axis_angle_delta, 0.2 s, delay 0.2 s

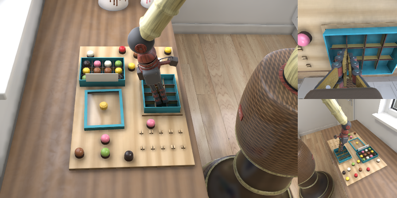R 493 -28 828, -31 -3 -95, 12 -99 0, 1. Base. Camera 572 798 1722, -3 -68 -74, -100 -4 7

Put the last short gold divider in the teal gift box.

position: 0.0 0.0 0.0; rotation: -0.79 -0.49 -0.36 0.1; gripper: 1.6
base: 0.0 0.0 0.0
